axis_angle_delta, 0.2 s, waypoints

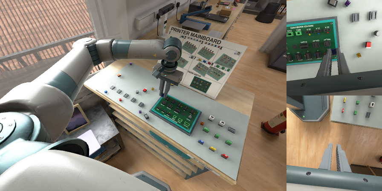R 344 -340 1087, 0 0 -100, 99 -16 0, 13. L 553 127 911, 0 0 -100, 13 99 0, 15. Base. Camera 123 33 1425, 56 28 -78, 45 -90 0

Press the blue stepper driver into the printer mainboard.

right position: 0.0 0.0 0.0
left position: 0.5 -5.5 -0.3; rotation: 0.03 0.03 -1.00 2.0; gripper: 0.0
base: 0.0 0.0 0.0
